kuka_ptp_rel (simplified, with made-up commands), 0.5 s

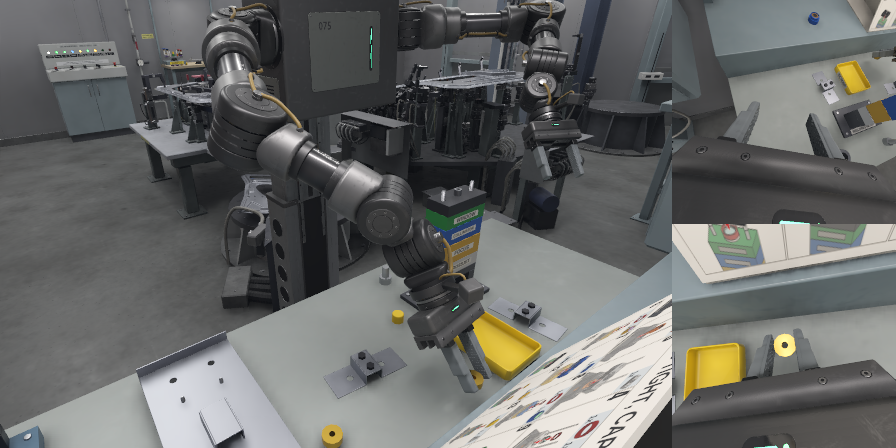R joints 74 28 -105 67 -30 -26 -63, 733 -265 58, 62 4 -79, 7 -100 0, 27. L joints 94 55 -117 117 -24 -27 -74, 582 235 218, 62 -36 -70, -50 -86 0, 66. Torso joints 894. Base. Camera 953 -681 528, -71 54 -45, 61 79 -2

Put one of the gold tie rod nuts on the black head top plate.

R: PTP_REL {A1 1.43, A2 1.15, A3 -1.61, A4 2.83, A5 0.50, A6 0.52, A7 -0.20}
R: GRIP(19.0)
L: PTP_REL {A1 0.12, A2 0.04, A3 0.03, A4 0.15, A5 -0.15, A6 -0.05, A7 0.13}
